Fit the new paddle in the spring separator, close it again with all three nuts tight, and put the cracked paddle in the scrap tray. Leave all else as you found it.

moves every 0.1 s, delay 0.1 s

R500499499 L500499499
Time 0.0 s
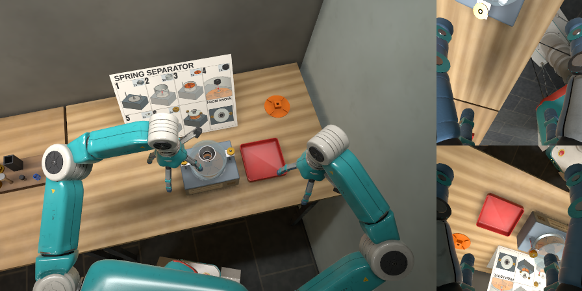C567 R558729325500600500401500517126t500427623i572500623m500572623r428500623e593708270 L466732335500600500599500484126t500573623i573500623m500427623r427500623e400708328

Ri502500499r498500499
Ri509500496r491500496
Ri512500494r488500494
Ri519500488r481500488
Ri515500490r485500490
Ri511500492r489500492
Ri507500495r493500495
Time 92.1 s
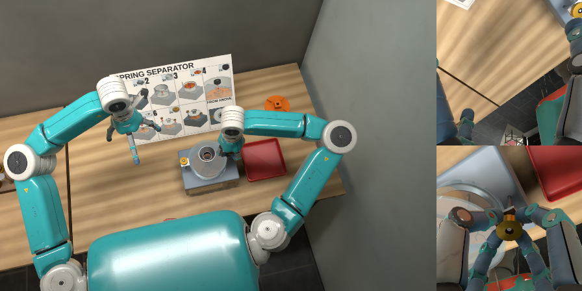C567 R507770361500600499556500417021t500483622i517500623m500517622r483500622e579720349 L435732360500600500598500521126t500573623i596500609m500427623r404500609e376709329

R499498500500448500500
R499498500500449500500
R499497499500448500500
R499497499500449500500e501503501
R499498499500449501500
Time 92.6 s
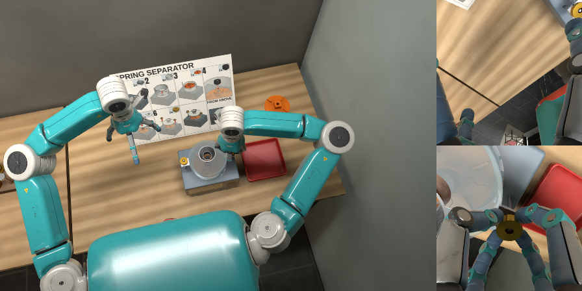C567 R507770361500600500600500507021t500483622i517500622m500517622r483500622e578724350 L435732360500600500598500521126t500573623i596500609m500427623r404500609e376709329

R499498499500448501500
R499498499500448500500
R499497499500448500500
R499497499500449500500e500502501
R499497499500449500500
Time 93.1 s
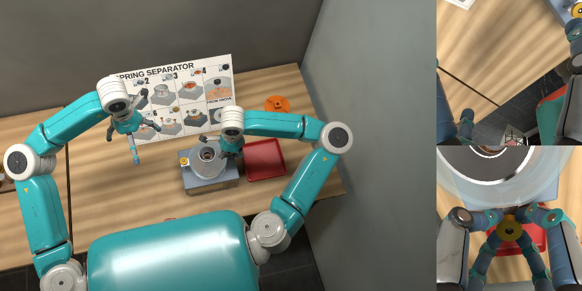C567 R507770361500600500560500580021t500483622i517500622m500517622r483500622e578726351 L435732360500600500598500521126t500573623i596500609m500427623r404500609e376709329

R499497499500449500500
R499497499500449500500
R499497499500449500500
R499497499500448500500
R499497499500448500500
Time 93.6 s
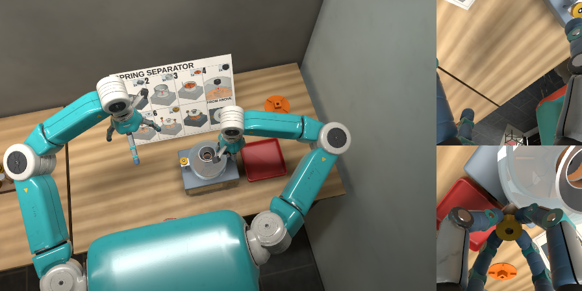C567 R507770361501600500461500592021t500483622i517500622m500517622r483500622e577730352 L435732360500600500598500521126t500573623i596500609m500427623r404500609e376708329

R500497499500450500500e499504501
R500497499500459500500
R500496498500468500500
R500496498500482500500
hold
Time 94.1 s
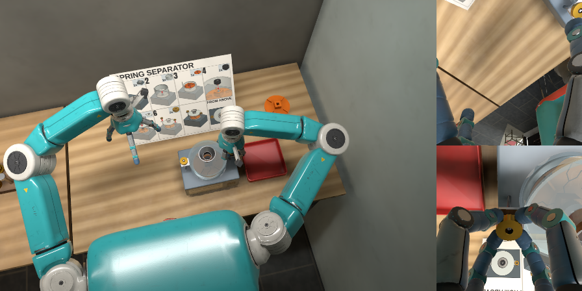C567 R507770361500600500412500548021t500483622i517500622m500517622r483500622e577732352 L434732360500600500598500521126t500573623i596500609m500427623r404500609e376708329

hold
hold
hold
R500498499
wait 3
R500499499
hold
R500498499
Rt500515493m499478487r523500487
Rt500511495i483500491m499484491r517500491
Rt500503499i495500498m500495498r505500498
Rt500499500i501500500m500501500r499500500
Rt500498499i502500500m500502500r498500500
Rt500497500i503500500m500503500r497500500
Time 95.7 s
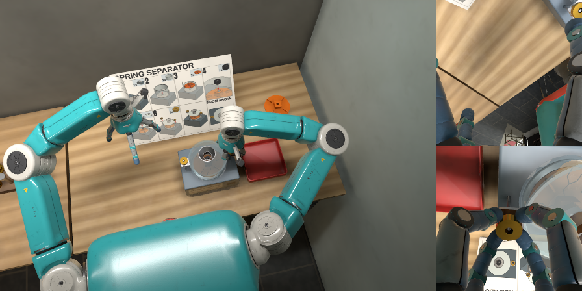C567 R507770361500600500412500548025t500480622i520500623m500519623r481500623e577732352 L434732360500600500598500521126t500573623i596500609m500427623r404500609e376708329

Ri503500500m500503500r497500500
Rt500498500
Ri503500500m500503500r497500500
Rt500498500
Rm500502500r498500500
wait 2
R500499499500503500500t500499500r499500500
R500497499500512500500
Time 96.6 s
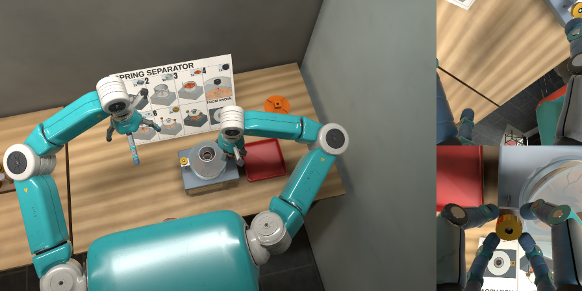C567 R507770361500600500413500549033t500476623i524500623m500523623r476500623e577732352 L434732360500600500598500521126t500573623i596500609m500427623r404500609e376708329

R500496499500525500500
R500497499500539500500
R500498499501548500500
R500499499501552500500
R500499499500553500500e502493498
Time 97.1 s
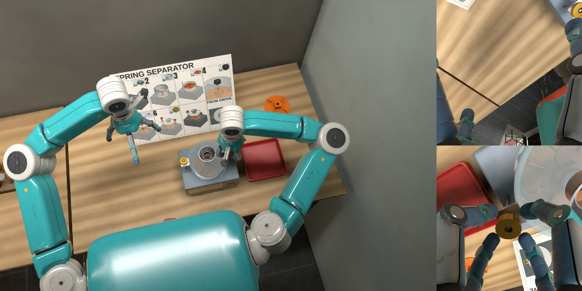C567 R507769361501600500467500594034t500476623i524500623m500523623r476500623e577730352 L434732360500600500598500521126t500573623i596500609m500427623r404500609e376708329

R500499499500554500500
R500498499500553500500
R500499499500554501500
R500499499500554500500
R500499499500554500500e502490497
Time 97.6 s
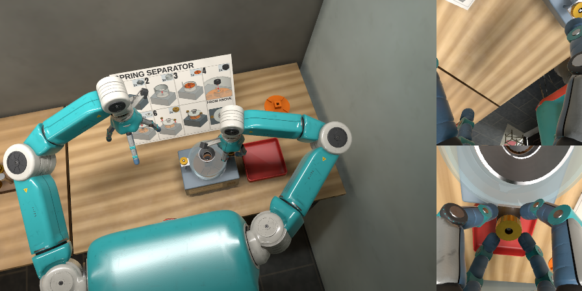C567 R507769361500600499553500585034t500476623i524500623m500523623r476500623e578727351 L434732360500600500598500521126t500573623i596500609m500427623r404500609e376708329

R500498500501554500500
R501498499501553500500
R500499499500553500500
R500499499500554500500
R500499499500554500500
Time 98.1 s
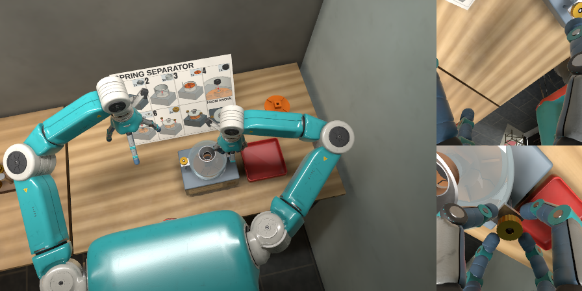C567 R507769361500600500600500491034t500476623i524500623m500523623r476500623e578723350 L434732360500600500598500521126t500573623i596500609m500427623r404500609e376708329

R500498499500553500500
R500498499500553500500
R500499499500554500500e501492497
R501499499500554500500
R501499499500554500500
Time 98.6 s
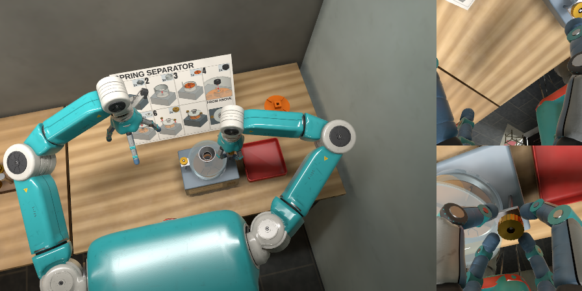C567 R507769361500600500547500412034t500476623i524500623m500523623r476500623e578720349 L434732360500600500598500521126t500573623i596500609m500427623r404500609e376709329

R500499499500553500500
R500498499501554500500
R500498499500554500500
R500499499500554500500e499492498
R500499500500553500500
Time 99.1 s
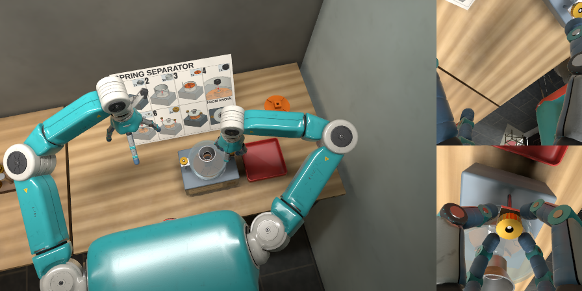C567 R507769361499600500461500408034t500476623i524500623m500523623r476500623e579718348 L434732360500600500598500521126t500573623i596500609m500427623r404500609e376708329

R500499499500553500500
R500499499500551500500
R501499499500542500500
R501499499500531500500
R500498499500516500500
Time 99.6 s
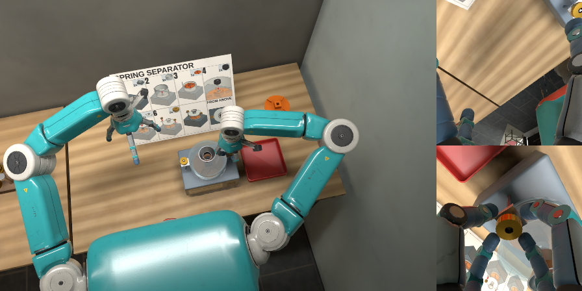C567 R507770361500600500403500476034t500476623i524500623m500523623r476500623e578715347 L434732360500600500598500521126t500573623i596500609m500427623r404500609e376708329

R500498499500505500500
hold
hold
Rt500504500i496500500m500496500r504500500
Rt500509500m500491500r510500500
Rt500507500i495500500m500496500r504500500
